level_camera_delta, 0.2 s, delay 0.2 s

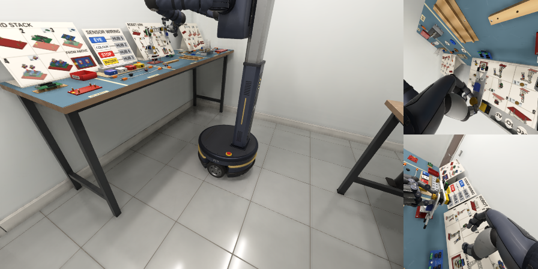R -288 24 1711, -23 97 -11, -87 -26 -43, 34, tips 15 23 124, 23 71 125, 6 71 125, -10 40 66, -21 39 60. L -275 46 1548, -88 0 48, -41 -51 -76, 8, tips 16 -31 125, 15 -63 126, 7 -45 63, -10 -42 57, -22 -41 52. Base. Camera 1127, 1 55 83, 100 -2 0

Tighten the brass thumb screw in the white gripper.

R499500497500500500500t500500500i500499500r500500500l500500500 L500500500576499458507t500506500i500496500m500502504r500502503l500500502 B500500500
